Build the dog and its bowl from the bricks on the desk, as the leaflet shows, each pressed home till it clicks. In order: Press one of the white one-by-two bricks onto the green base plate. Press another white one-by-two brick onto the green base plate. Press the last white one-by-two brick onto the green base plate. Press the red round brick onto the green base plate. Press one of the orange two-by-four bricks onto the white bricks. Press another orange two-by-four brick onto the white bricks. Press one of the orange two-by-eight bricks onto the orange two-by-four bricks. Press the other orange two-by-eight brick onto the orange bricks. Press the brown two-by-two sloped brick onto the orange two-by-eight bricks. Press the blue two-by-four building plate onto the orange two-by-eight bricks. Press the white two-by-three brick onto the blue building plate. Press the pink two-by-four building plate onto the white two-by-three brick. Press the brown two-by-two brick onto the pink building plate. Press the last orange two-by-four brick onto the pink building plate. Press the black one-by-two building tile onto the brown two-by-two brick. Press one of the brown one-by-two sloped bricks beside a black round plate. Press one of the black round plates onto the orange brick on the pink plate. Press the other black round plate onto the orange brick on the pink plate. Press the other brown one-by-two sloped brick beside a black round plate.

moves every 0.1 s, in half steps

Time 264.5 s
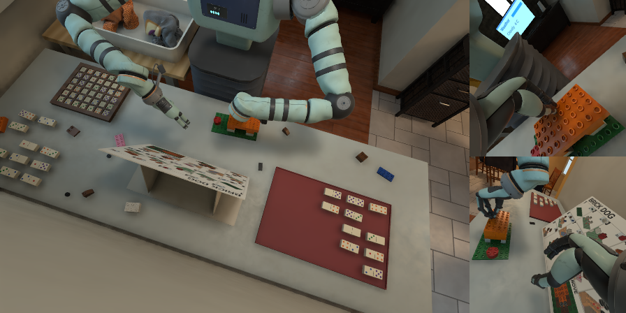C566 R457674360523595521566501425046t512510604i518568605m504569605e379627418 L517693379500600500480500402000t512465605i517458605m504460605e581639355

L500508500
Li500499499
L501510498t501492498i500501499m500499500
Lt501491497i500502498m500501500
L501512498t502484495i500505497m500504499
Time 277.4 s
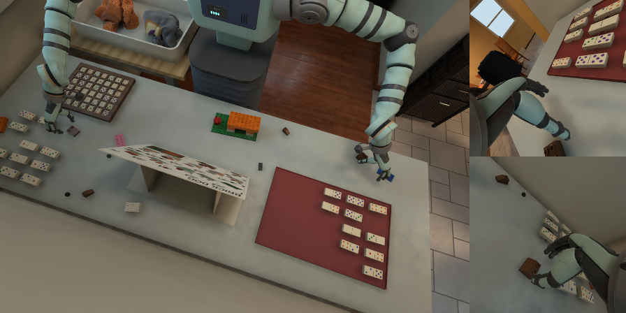C566 R344701363500600500445500416046t512510604i518568605m504569605e369624448 L636699324500600500433499574078t513506605i518415605m503415605e631620406

L590510501499482497500
L584508503501482498500
L575506504501484498500
L554504503499490497500
L531502503498494499500
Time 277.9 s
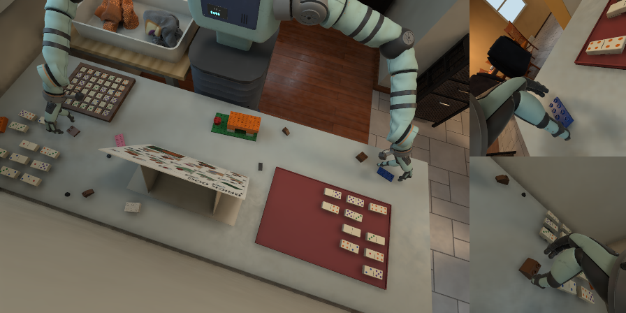C566 R344701363500600500445500416046t512510604i518568605m504569605e369624448 L659703324500600500422500562078t513506605i518415605m503415605e629624404

L514500502
hold
hold
hold
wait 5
R500502500 L499500502t500498500i500501500
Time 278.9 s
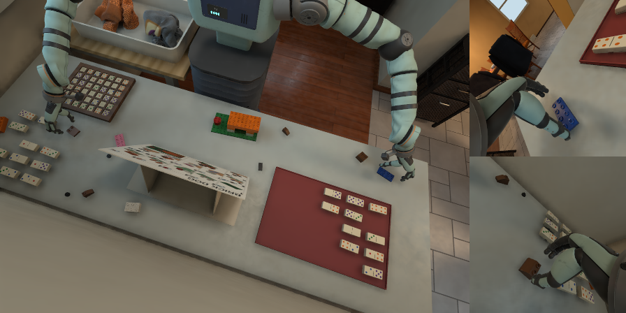C566 R344701363500600500445500416046t512510604i518568605m504569605e369624448 L661703324500600500421500561078t513506605i518415605m503415605e629625404

R500506500 L499506502t500495501i500503501m500502500
R501514503 L499512502t500499500i500502500
R500522504 L497518503t500498500i500502500m500501500
R501524503 L497522503t500493501i500505501m500502500
R501522503 L497520503t500501500i500499500m500501500
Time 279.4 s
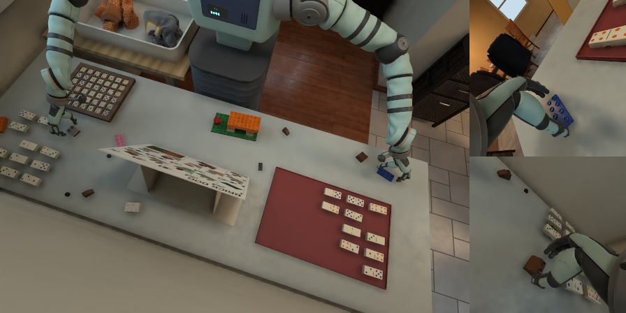C566 R345706363500600500446500416046t512510604i518568605m504569605e370627447 L661708324500600500421500561071t513501605i518419606m504417605e628629403

R501516503 L497514501t500496500i500502500m500503500
R501508503 L499508502t500503499i500498499m500501500
R499502502 L501502503t500499500i500499500m500501500
Lt500503499i500498499m500499500
hold
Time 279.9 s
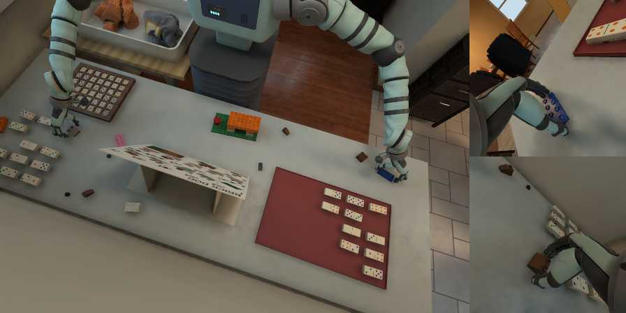C566 R344709364500600500446500416046t512510604i518568605m504569605e371629447 L661710324500600500421500561070t513501605i518418606m504419605e627631403

hold
hold
hold
R502496501
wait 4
Lm499499500
hold
hold
Rt500504500i500498500m500498500 L501500503499500497500t500497500i500504500m500502500
Rt500507500i500495500m500495500 L498500504498500495500t500494500i500506500m500505500e500498500
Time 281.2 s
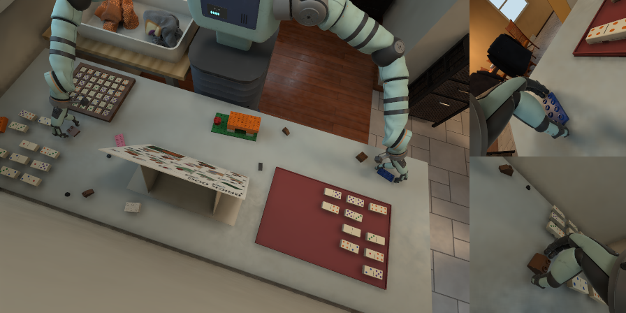C566 R345708364500600500445500416045t512511604i518568605m504568605e371629447 L661710324501600499421502561071t513502604i518419605m503419605e627631403

Ri500495500 L498500504497500497500i500506500m500506500
Rt500505500i500495500m500496500 Lt500493500i500506500m500505500
Rt500504500i500496500m500496500 Lt500493500i500506500m500505500
R502496501t500504500i500496500m500496500 Lt500493500i500506500m500505500
Rt500504500i500496500m500496500 Lt500498500i500501500m500502500
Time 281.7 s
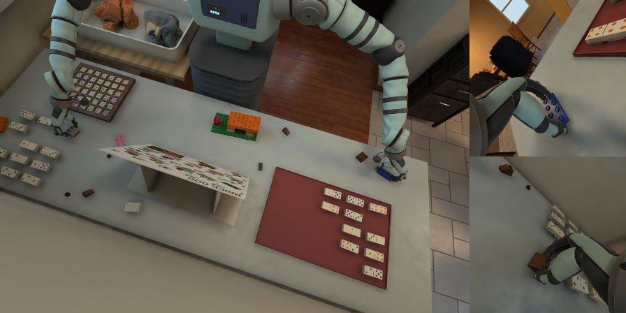C566 R345709364500600500446500416030t513518605i518561605m504561605e371629447 L660710325503600498421503561060t513499604i518427605m503426605e627631403

Rt500499500i500501500m500496500 Lt500492500i500504500
Rt500503499i500499500m499500500 Lt501486500i500508500m500503500
Rt501509498i500495499m500499499 Lt501481500i500511500m500505500
Rt501516496i500491498m500497499
Ri499491498m500495499 Lt501481500i500511500m500505500
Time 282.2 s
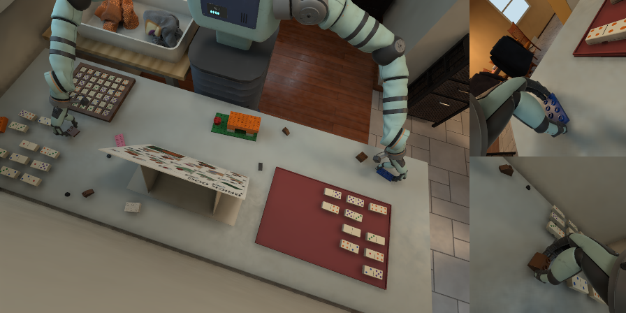C566 R345708364500600500445500416028t513520604i518560605m503561605e371629447 L660710324503600498421503561058t513498604i518428605m503427605e627631403

Ri499490498 Lt501483500i500510500
Lt501488500i500507500m500503500
L504500502t500490500i500505500m500502500
L504496502
L502492501
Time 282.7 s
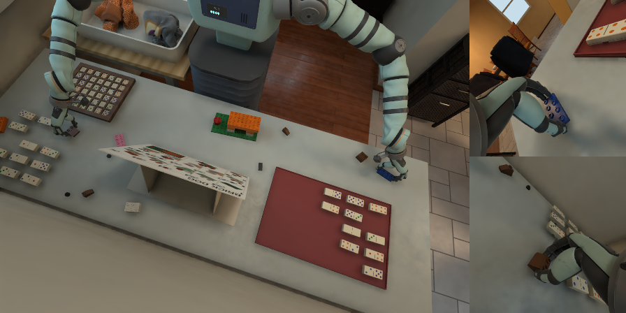C566 R345708364500600500445500416027t513520604i517560605m503560605e371629447 L660710324503600498421504561058t513498604i518428605m503427605e628630403

L501488503
L501490503i500505500m500503500
Lt501493500i500506500m500503500
Lt501494500i500506500m500504500
Lt500493499i500506499m500505499
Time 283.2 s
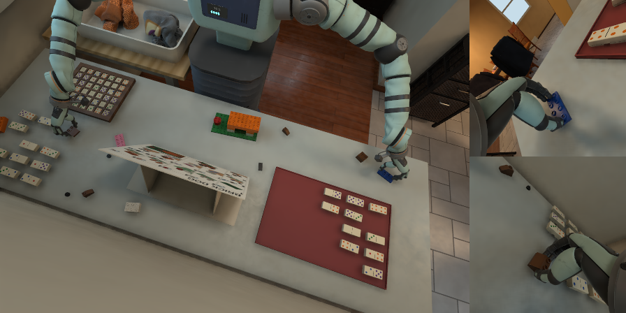C566 R345708364500600500445500416027t513520604i517560605m503560605e371629447 L661708325503600498421503561043t513488604i518435605m503431605e628629404

hold
Lt500494499i500504499m500504499
Lt500493500i499504500
Li499505500m500504500
Lt500491499
Li500506499m501505500
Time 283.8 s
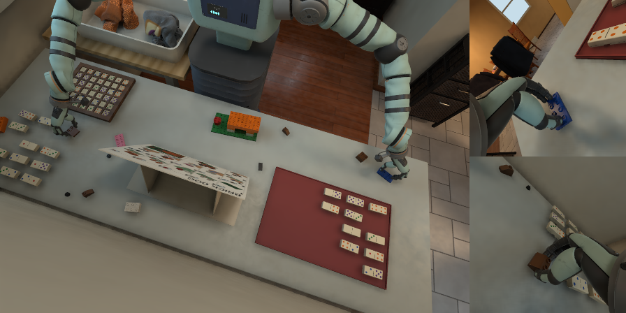C566 R345708364500600500445500416027t513520604i517560605m503560605e371629447 L661708324503600498421503561038t513485605i518438605m503432605e628629404

R501494503 Lt500494499i500503499m501503499
R502490501 Lt500502500i500496500m501499500
R502484501 L499494502t500508500i500490500m501496500
R502476501 L499490502t500509500i500489500m500495500
R499470502 L502484501t500509500i499489500m500496500
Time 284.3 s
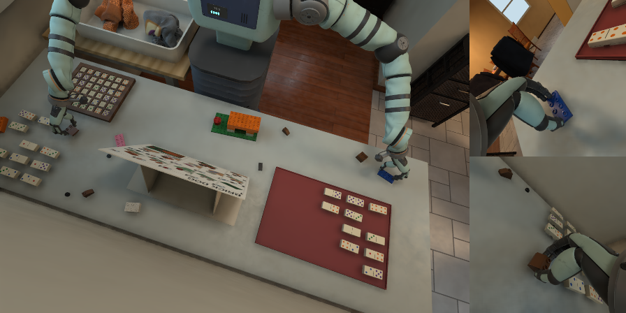C566 R345705364500600500446500416027t513520604i517560605m503560605e370627447 L660707325503600498421503561048t513490604i518432605m503428606e628628404

R499468502 L502474501t500504500i499492500
R501468503t500513497m501495498 L499468502i500497500
R499468502 L499468502i500501500m500501500
R499472502 L499470502
R501476503 L499476502i500502500
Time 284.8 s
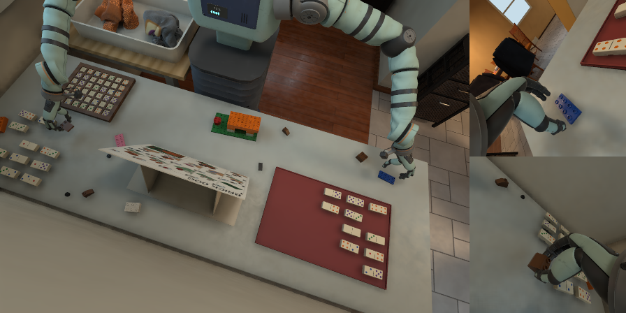C566 R345697364500600500445500416027t512520604i517559605m504560605e369622449 L661700324503600498421504561055t513495604i518426605m503427606e630622405

R501484503 L499484502
Re500492496
hold
hold
hold
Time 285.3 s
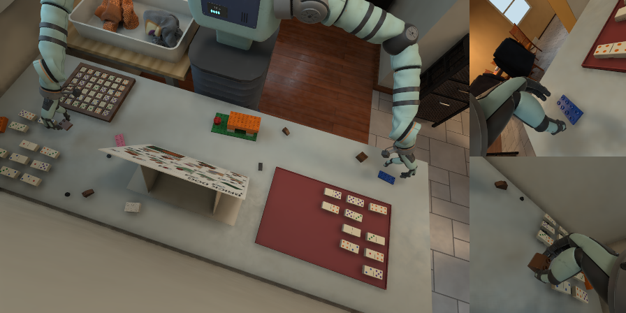C566 R345696364500600500445500416027t512520604i517559605m504560605e369620449 L660699325503600498421503561055t513495604i518427605m503427606e630621405

hold
L502496501
R499496502e498500499 Le502498496
hold
Re495504502 L499494502e503496497
R499494502e494504504 Le503494497
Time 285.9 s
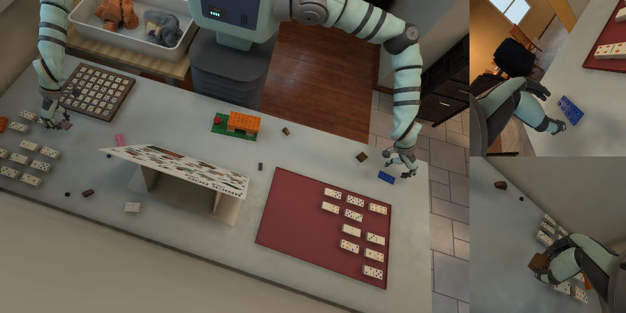C566 R345696364500600500445500416027t512520604i517559605m504560605e368620449 L661698324503600498421504561055t513495604i518427605m503427606e631620405

Re494508504 Le502494495
R500492500498500499500e494504504 Le502490495
Re492506503 Le501490494
Rt502514497e492506503 L501496503e498488490
Re492506503 Le495488491
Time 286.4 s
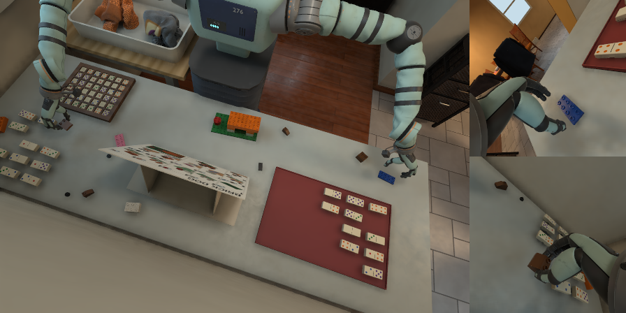C566 R345696364500600499445499416027t512520604i517559605m504560605e366622451 L661699325503600498421504561055t513494604i518427605m503427606e631618403

Re494506504 Le495496496
Re497506503 L497496501e497510503
Re497504501 Le498518508
Re498504499 Le498522510
Re500504500 Le498532514
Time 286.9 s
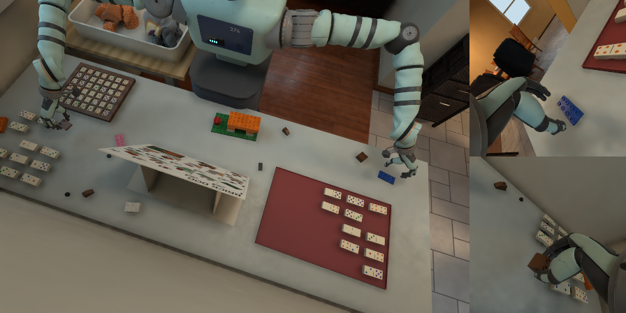C566 R345695364500600499445499416027t512520604i517559605m504560605e365623452 L661698324503600498421503561055t513494604i518427605m503427606e630620405

Re503504499 Le497540516
R499496502e505502498 Le497542516
Re506502496 L501498503e496542514
Re506502496 Le496534509
R501498503e506504496 Le496526505
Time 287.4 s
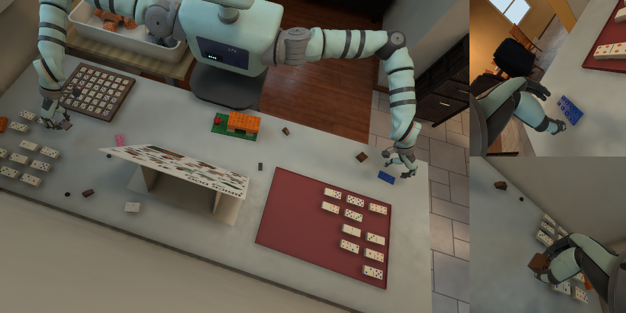C566 R345695363500600499446499416027t512520604i517559605m504560605e367623451 L660698324503600498421504561055t513494604i518427605m503427606e629631410

Re504504495 Le496520500
Re502506495 L501500503e496516498
R500500500
hold
hold
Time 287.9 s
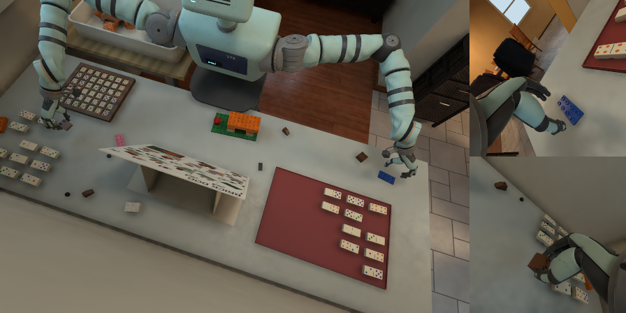C566 R345696363500600499446499416027t512520604i517559605m504560605e368623451 L661698324503600498421503561055t513494604i518427605m503427606e629634411

hold
R499500502
hold
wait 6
Li500499500
Lt500504501i499495501m500510497
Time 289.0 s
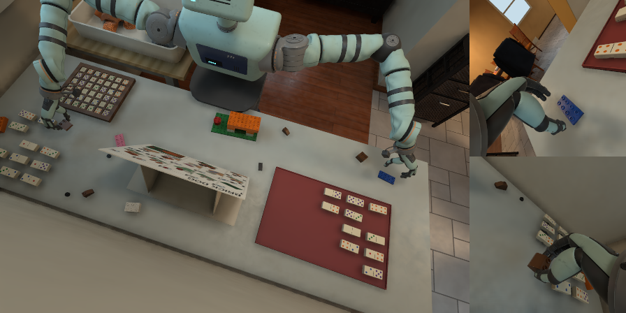C566 R345696363500600499446500416027t512520604i517559605m504560605e368623451 L661699324503600498421503561055t513495604i518427605m503428605e629634410

Lt500509500i497489500m501526484
Lt500513499i496487499m501531469
Lt500512498i496490498m501523467
Lm501511477
Lm500503489
